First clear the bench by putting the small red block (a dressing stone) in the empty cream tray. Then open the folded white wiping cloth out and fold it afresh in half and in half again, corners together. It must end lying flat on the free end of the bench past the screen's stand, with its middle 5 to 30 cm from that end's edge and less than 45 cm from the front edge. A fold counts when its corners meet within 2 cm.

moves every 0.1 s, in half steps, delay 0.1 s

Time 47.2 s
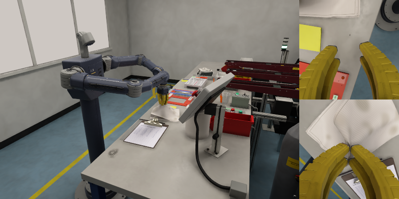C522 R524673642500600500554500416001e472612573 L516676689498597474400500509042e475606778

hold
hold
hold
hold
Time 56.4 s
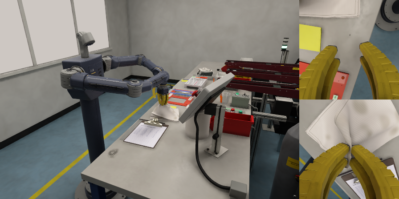C522 R524673642500600500554500416001e472612573 L516676689498597474400500509042e475606778

hold
hold
hold
hold
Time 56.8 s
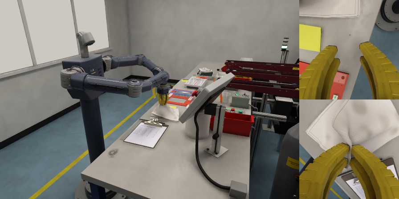C522 R524673642500600500553500416001e472613573 L516676689498597474400500509042e475606778

hold
hold
hold
hold
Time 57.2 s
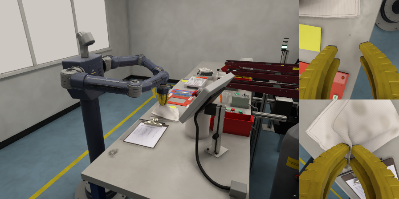C522 R524673642500600500553500416001e472613573 L516676689498597474400500509042e475606778

hold
hold
hold
hold
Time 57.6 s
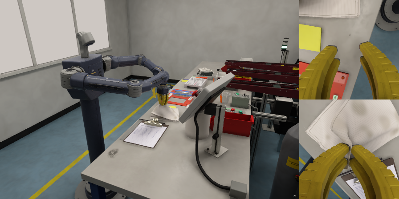C522 R524673642500600500553500415001e472612573 L516676689498597474400500509042e475606778

hold
hold
hold
hold
